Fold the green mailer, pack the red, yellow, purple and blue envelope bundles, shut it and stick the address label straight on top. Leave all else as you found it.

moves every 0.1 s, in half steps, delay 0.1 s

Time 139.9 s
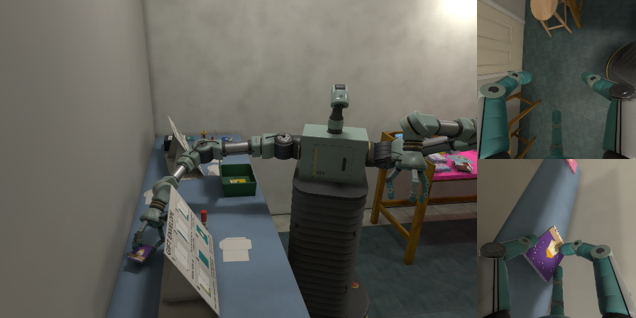C523 R411708523476559423409459497049t500459645i512507638m465524645e462653624 L639644502490590457427523564088t500552647i545474647m455474646e714603540

R482424562528506489500t500518495i506504504m516476492
R480416563533508489500t500515496i509505504m513477494
R482406560529510491500t500514497i508504503m511479495
R488394550523512492500t500513497i506503502m510480495
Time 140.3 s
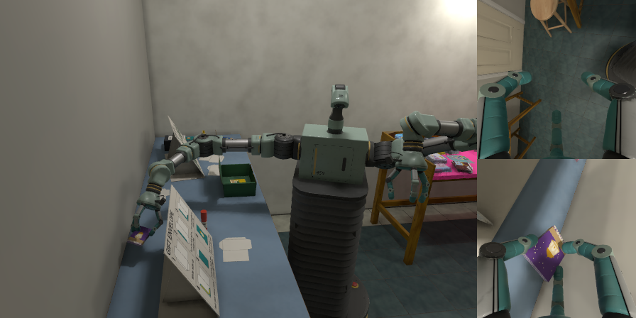C523 R407697534477572434407465494053t500458644i517510641m465524645e462648630 L639644502490590457427523564088t500552647i545474647m455474646e714603540

R498380533511516496500t500513497m510482495
R504368520504520500500t500517496i499500500m514480494
R508360511497524504500t500523493i490494495m524476489
R509356509495524503500t500524492i488493494m526475488
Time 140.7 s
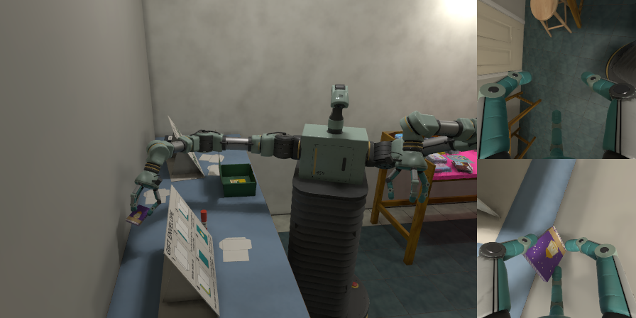C523 R406677540473577442406467501056t500458645i520512642m463522645e462645631 L639644502490590457427523564088t500552647i545474647m455474646e714603540

R509356504493524504500e501468481
R508356502493524504500t500520494i501500501m520475490e502460474
R511356503494524506500t500517496i507504504m516476492
R515360506493524504500t500515497i509506505m513477494
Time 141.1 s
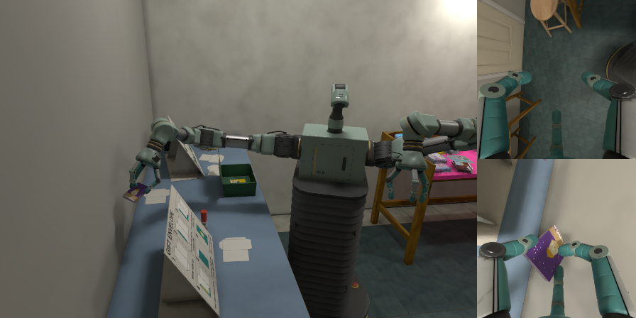C523 R407653541463574443407465516048t500459644i512506638m466524645e462640629 L639644502490590457427523564088t500552647i545474647m455474646e714603540

R531374503495518503500t500513497i508505503m511479494
R552396499496512502500t500513497i506503502m510481495
R582428492499502503500
R610456485501496502500t500517496i499499500m515480494
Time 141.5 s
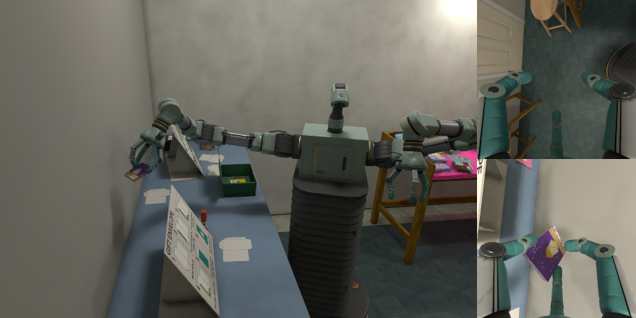C523 R412632541456571445410465526057t500457645i521512642m464523645e462633624 L639644502490590457427523564088t500552647i545474647m455474646e715603540

R631478481504490498500t500524493i489494495m524475489
R643490479505486497500t500524492i488493494m525475488
R652496478505482497500t500524492i491495495
R657502478505482497500t500520494i501501500m520475490
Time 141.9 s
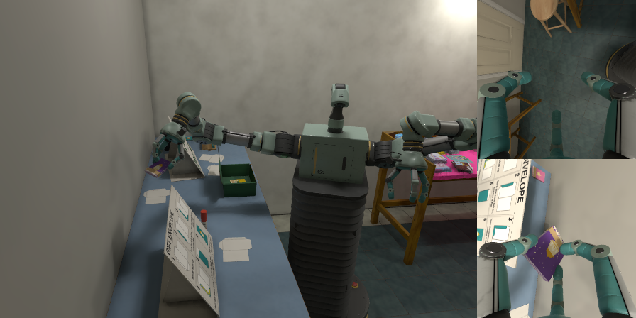C523 R434629538459572444409464520048t500459644i512507638m466524645e463631624 L639644502490590457427523564088t500552647i545474647m455474646e714603540

R657504478505482497500t500517496i507504504m516476492
R657504478507482496500t500515497i509505505m513477494
R656500477507482496500t500513497i507504504m511479494e509466458
R653498476506482494500i505503502m511480495
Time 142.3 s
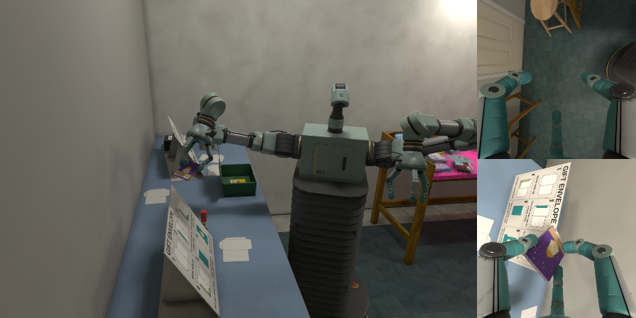C523 R461630534466575443407465510054t500458645i518510641m465523645e463629621 L639644502490590457427523564088t500552647i545474647m455474646e714603540

R651498477504482495500t500514497m511482495
R651500479504482495500t500517496i499499499m515480494
R651500481505482497500t500524493i490494495m523476489
R654500482505482497500t500525492i489494494m525475488
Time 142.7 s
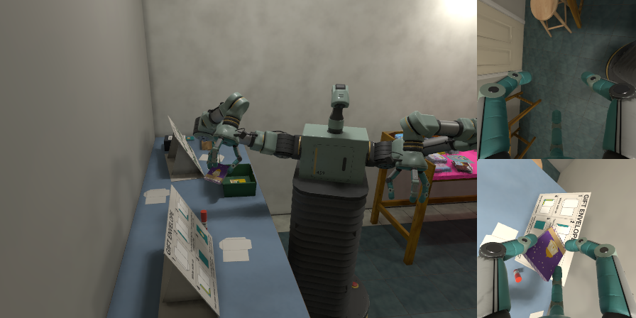C523 R487630530473577442406467499056t500458645i520511642m464522645e465622612 L640644502490590457427523564088t500552647i545474647m455474646e714603540

R656502481507482496500t500522493i493496497m523476489
R655502479505482497500t500519495i502501502m519476491
R652502478505482497500t500516496i507504504m515476493
R643500481505482497500t500514496i508505503m513478493
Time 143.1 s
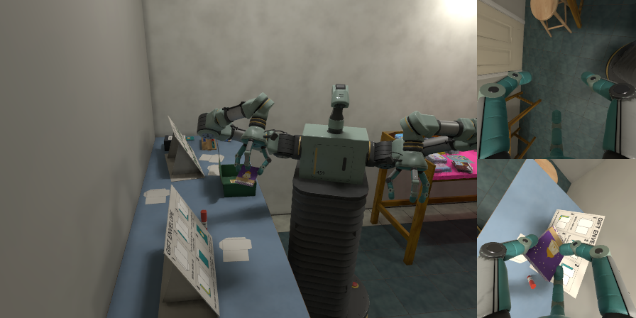C523 R513631526480579442406468488050t500459645i513507639m466524645e471614598 L640644502490590457427523564088t500552647i545474647m455474646e714603540

R599498489t500513497i507504502m511479494
R550498496t500513497m511481495
Ri503502501m511482495
R499498503t500517495i498499499m515480493
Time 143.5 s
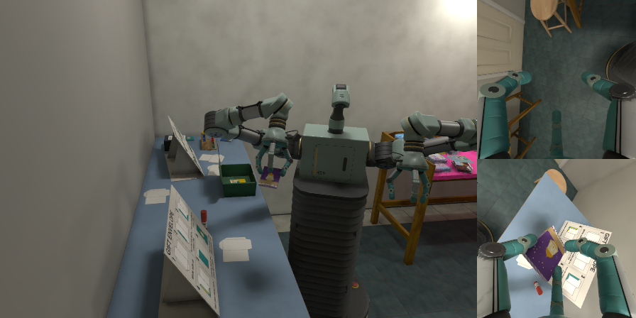C523 R530631524485581443407469482057t500457645i521512642m464522645e479609585 L640644502490590457427523564088t500552647i545474647m455474646e714603540

Rt500524493i489494495m523476488
Rt500525493m525475488
Rt500522493i494496497m523476489
R499498503t500519494i502501501m518476491
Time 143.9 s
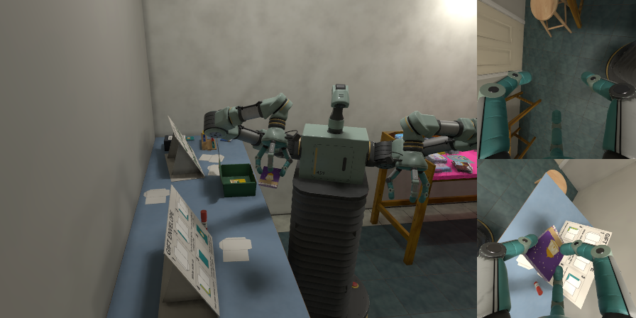C523 R529631524485581443407470481049t500459645i512507638m466524645e479609585 L640644502490590457427523564088t500552647i545474647m455474646e714603540

Rt500517496i506504504m514477493
Rt500515497i508505504m512478494
R499498503t500514497m511479495
Rt500514497i505502501m510481495
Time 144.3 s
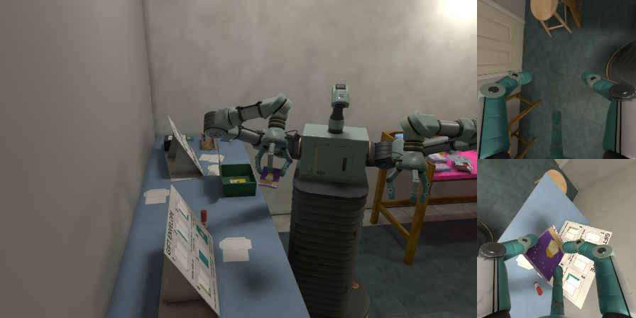C523 R529631524485581443407470481054t500457645i518510641m465523645e479609585 L640644502490590457427523564088t500552647i545474647m455474646e714603540

Rt500514497
Rt500518495i498499499m515480493
Rt500524492i489494495m525475488 B498500496
Rt500525492 B493502485
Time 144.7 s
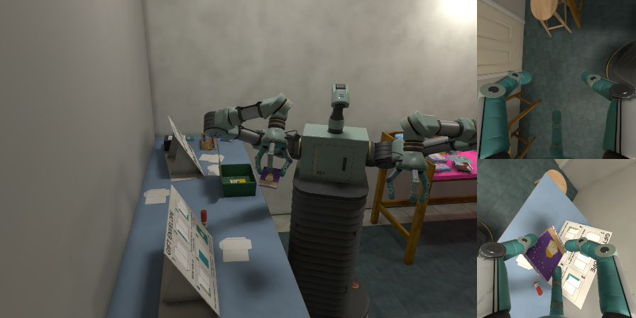C523 R529631524485581443407470481056t500458645i520511641m464522645e479609585 L640644502490590457427523564088t500552647i545474647m455474646e714603540

Rt500522493i494497497m523476488 B486505468
Rt500519495i502501502m519476491 B480507452
Rt500516496i507504504m515477493 B475508440
Rt500515497i508505504m513478494 B471510432
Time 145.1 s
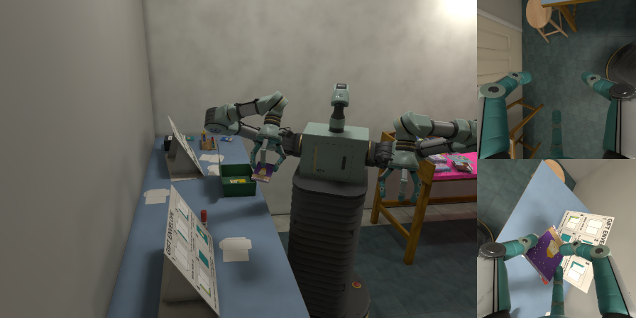C523 R523631538479581445405469491050t500459645i513507639m466524645e479609601 L631644504485590458434523572088t500552647i545474647m455474646e710603536

Rt500513497i507504503m511480495 B469511428
Rm510481495 B469511429
Rt500513497 B472510435
Rt500521494i494496496m519478491 B477508445
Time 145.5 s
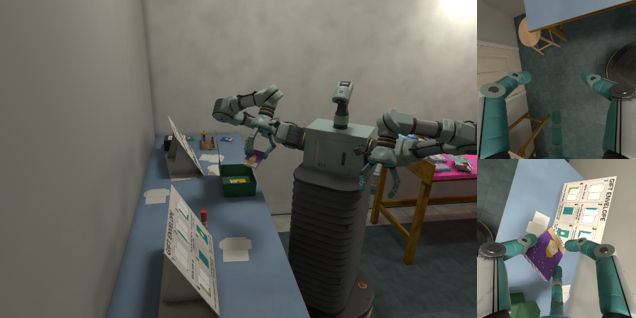C523 R516631568468580450405470511057t500457645i521512643m464522645e485609637 L615644514477590462450523583088t500552647i545474647m455474646e699603528

Rt500524492i489493494m525476488 B483506459
B489503475
Rt500519495i499500500m520477491 B495500489
Rt500516496i506504503m515477492 B498496491
